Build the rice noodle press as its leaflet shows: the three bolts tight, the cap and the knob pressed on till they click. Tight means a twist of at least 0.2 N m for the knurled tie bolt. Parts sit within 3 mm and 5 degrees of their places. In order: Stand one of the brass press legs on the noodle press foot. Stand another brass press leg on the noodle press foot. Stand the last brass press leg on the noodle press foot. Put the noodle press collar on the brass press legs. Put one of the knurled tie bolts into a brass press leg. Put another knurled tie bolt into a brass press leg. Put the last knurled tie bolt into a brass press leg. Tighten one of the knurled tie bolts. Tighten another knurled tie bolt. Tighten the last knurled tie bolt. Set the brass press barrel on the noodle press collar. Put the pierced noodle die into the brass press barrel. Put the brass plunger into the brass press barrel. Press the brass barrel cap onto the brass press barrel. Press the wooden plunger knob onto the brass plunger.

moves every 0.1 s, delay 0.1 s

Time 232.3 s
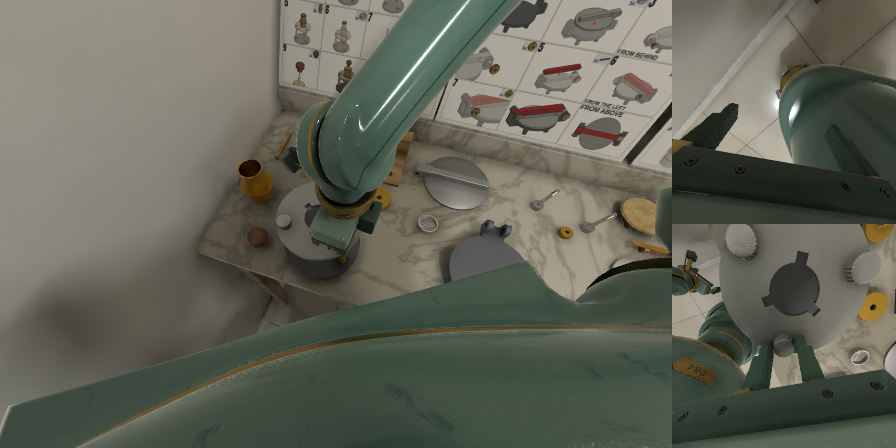C563 R503599291501600498538502592038e553500319 L441725229500600501597500526110e433607193 E485564

hold
hold
R500499499500487500500
R500499500500463500500
R500500500500445500500
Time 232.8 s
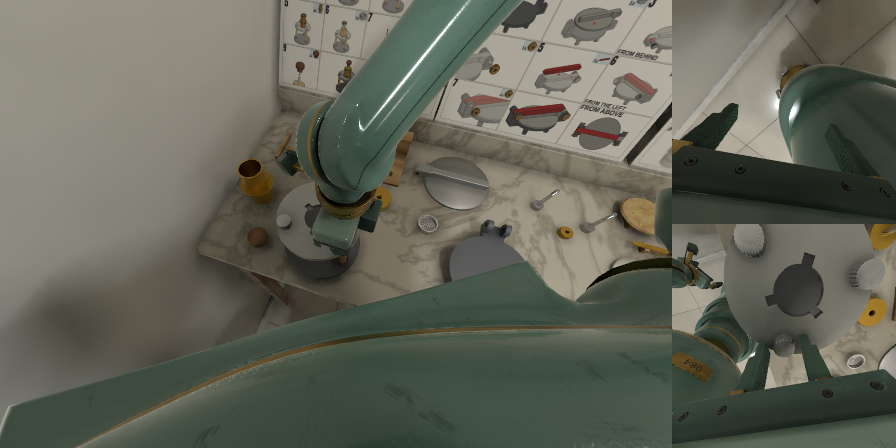C563 R503599291502600498525502597038e553500320 L441725229500600501597500526110e433607193 E485564

R500500500500439500500
R500500500500438500500
R500500500500437500500
R500500500500438500500
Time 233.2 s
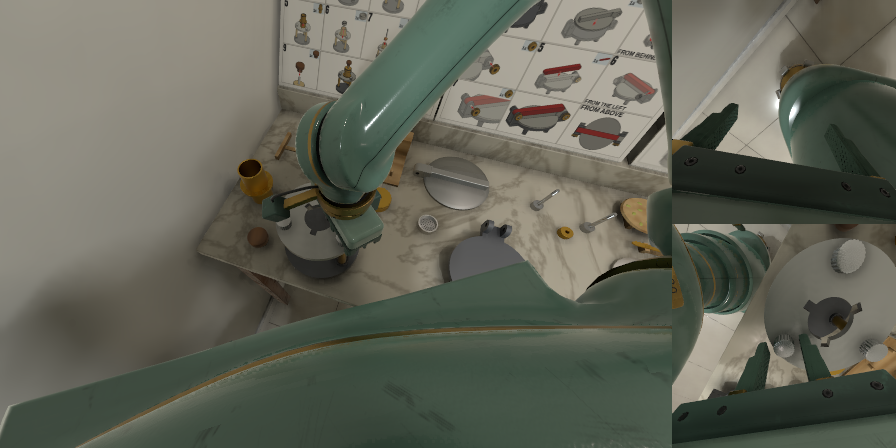C563 R503599291503600500442502581038e556507323 L441725229500600501597500526110e433607193 E485564

R500500499500437500500
R500500499500438500500
R500500500500438500500
R500500500500438500500
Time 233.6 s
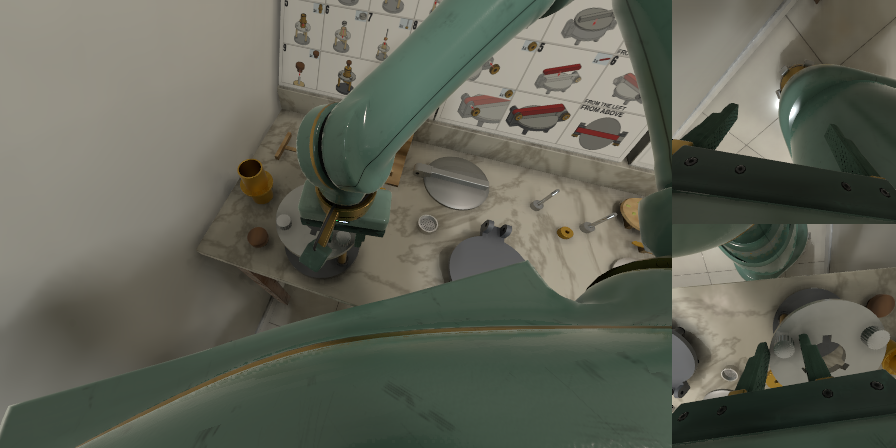C563 R503599290502600502400502493038e559516325 L441725229500600501597500526110e433607193 E485564

R500500500500438500500
R500499500500439500500
R500499500500438500500
R500500500500451500500
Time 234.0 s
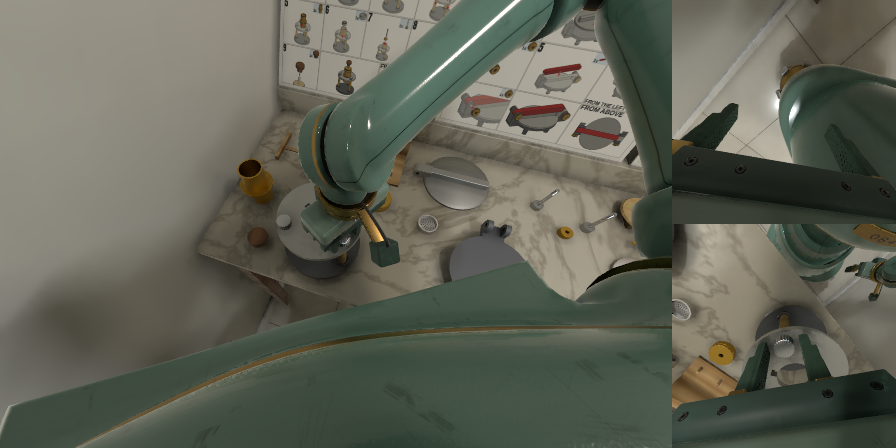C563 R503599290500600503434502425038e561521326 L441725229500600501597500526110e433607193 E485564

R500500499500475500500
hold
hold
R500500500
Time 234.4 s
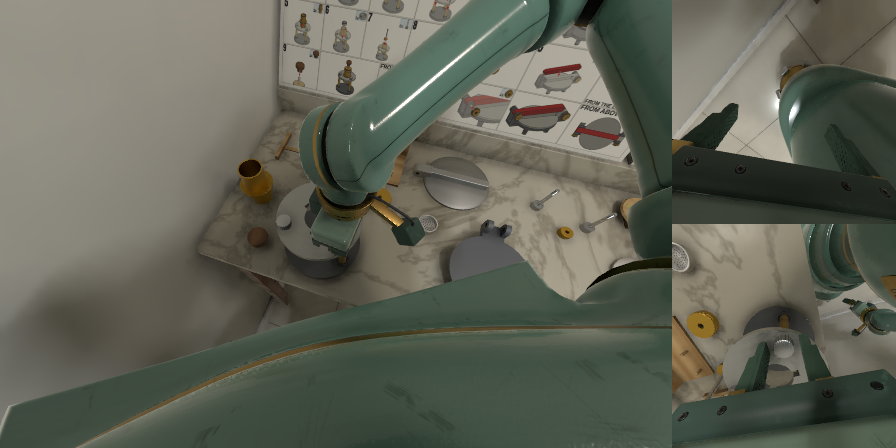C563 R503599290499600503462502407038e562524327 L441725229500600501597500526110e433607193 E485564

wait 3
R500500500500500500495
hold
R500499500500500500495
R500499500
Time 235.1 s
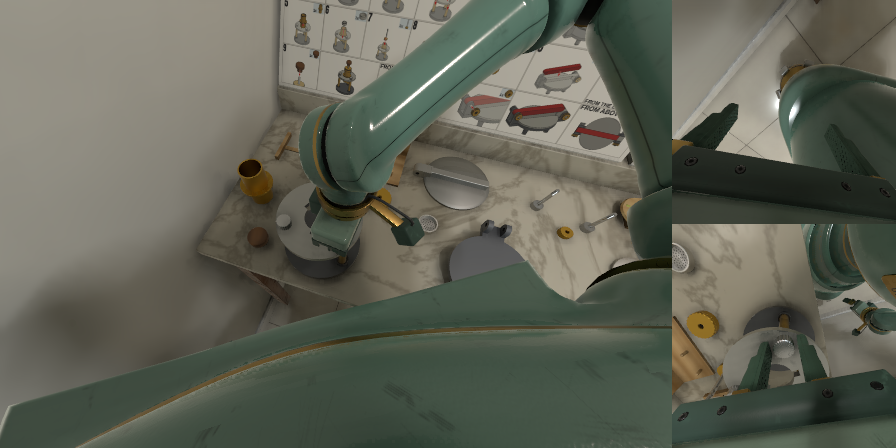C563 R503600290499600503462502407033e562524327 L441725229500600501597500526110e433607193 E485564

R500500500500500500495
R500500500
R500500500500500500495
hold
R500500500500500500495
R500500500500500500504
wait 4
R500500500500509500500
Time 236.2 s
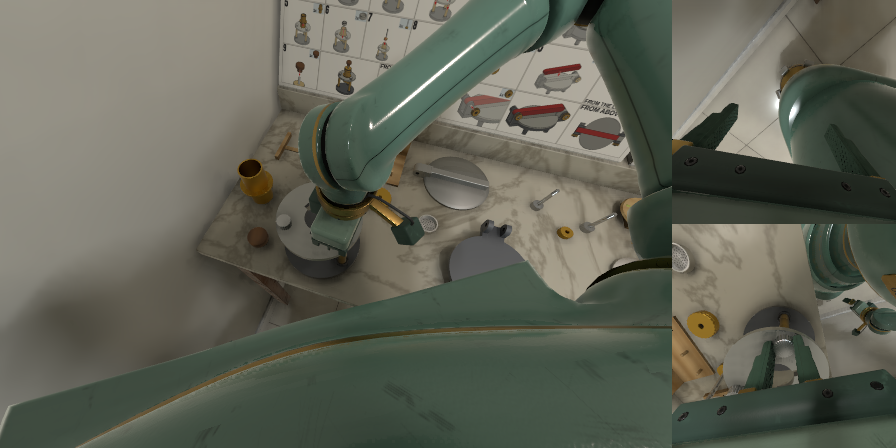C563 R503599290499600503462502407024e562524327 L441725229500600501597500526110e433607193 E485564

R500500500500525500500
R500500500501537500500
R500500500501541500500
R500500500500541500500
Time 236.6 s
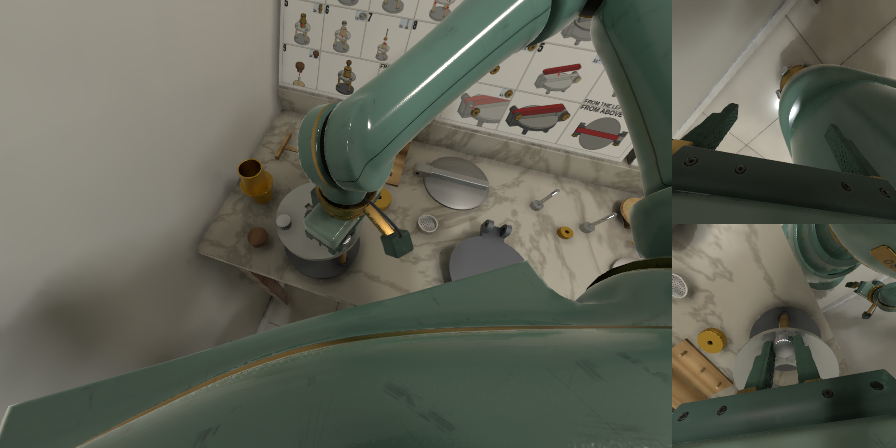C563 R503599290500600503436502423024e561521326 L441725229500600501597500526110e432607193 E485564

R500500500500541500500
R500500500501541500500
R500500500501541500500
R500500500500541500500
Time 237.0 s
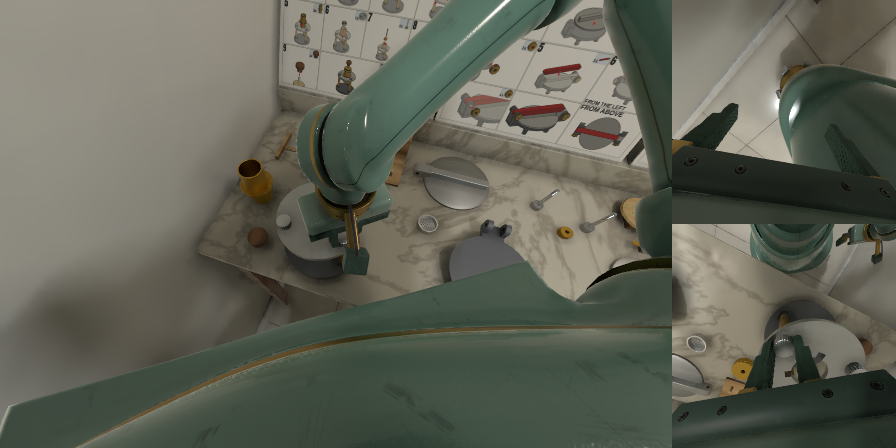C563 R503599290502600503404502472024e560516325 L441725229500600501597500526110e432607193 E485564

R500500500500542500500
R500500500500541500500
R500500499500541500500
R500500499501542500500
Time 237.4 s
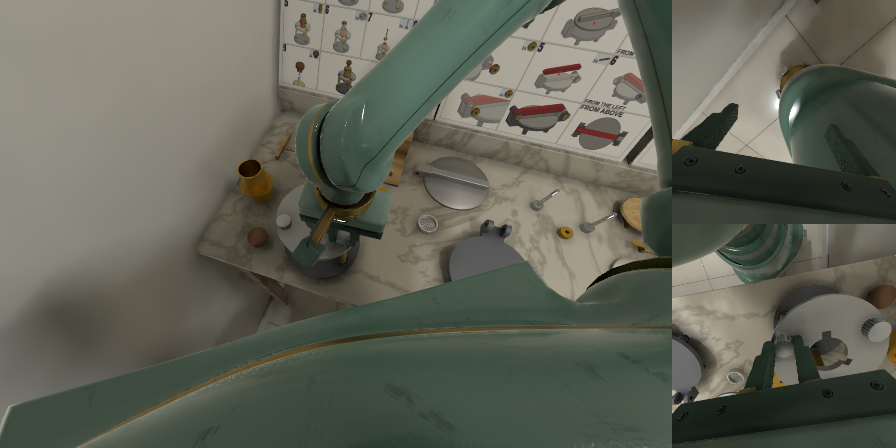C563 R503599290503600501407502538024e557510324 L441725229500600501597500526110e432607193 E485564

R500500499501542500500
R500500499500541500500
R500500499500541500500
R500500499500541500500
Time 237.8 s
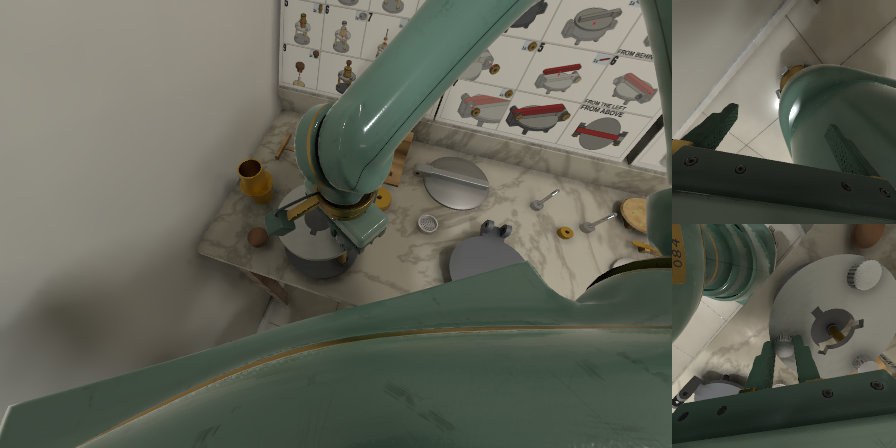C563 R503599291503600500439502579024e555507322 L441725229500600501597500526110e433607193 E485564

R500500500500541500500
R500500500500541500500
R500500500500542500500
R500500499500542500500
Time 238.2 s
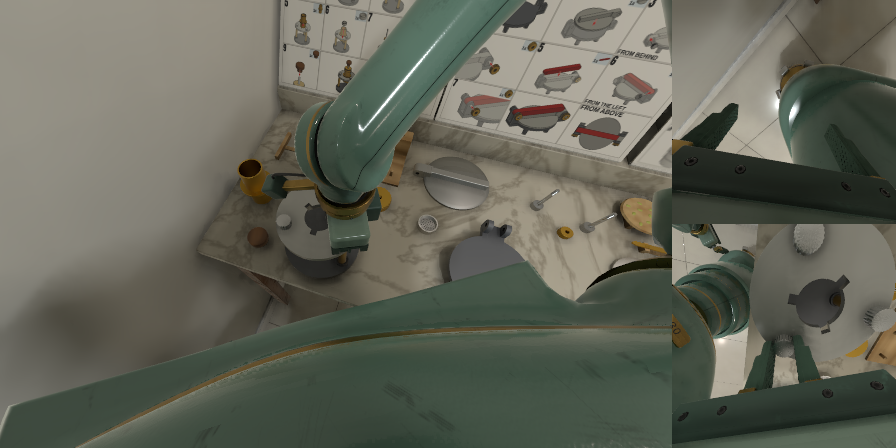C563 R503599291503600498494502600024e553502320 L441725229500600501597500526110e433607193 E485564

R500500500500532500500
R500500500500516500500
hold
hold
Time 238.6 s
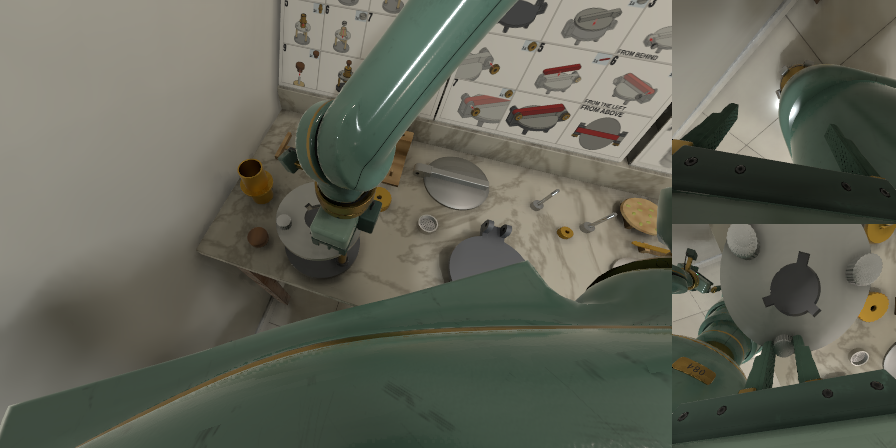C563 R503599291502600497538502593024e552498319 L441725229500600501597500526110e433607193 E485564

R500500500500500500515
R500500500500500500514
hold
hold
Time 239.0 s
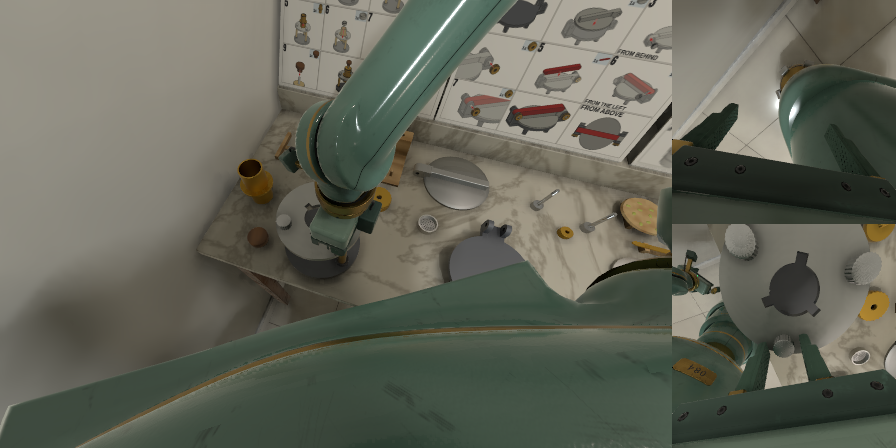C563 R503600291502600497538502592038e551498319 L441725229500600501597500526110e433607193 E485564

hold
R500499500500487500500
R500499500500463500500
R500500499500444500500
R501500499500439500500
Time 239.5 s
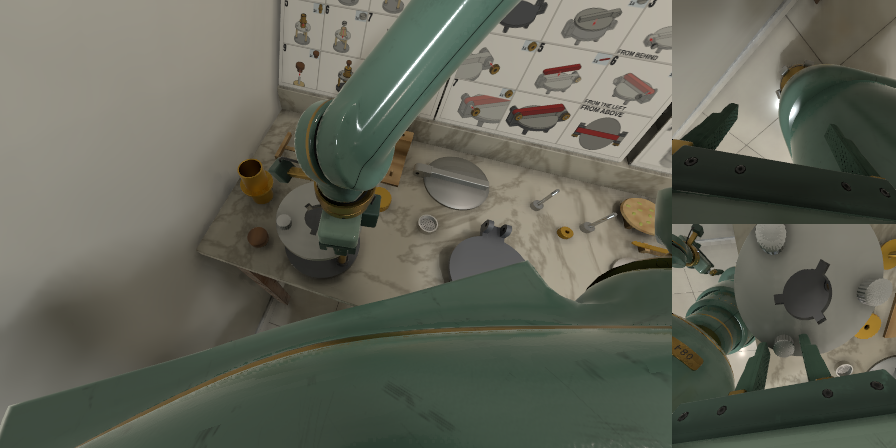C563 R503599291503600498505502600038e552500320 L441725229500600501597500526110e433607193 E485564

R501500500500439500500
R500500500500438500500
R500500500500437499500
R500500500500438499500
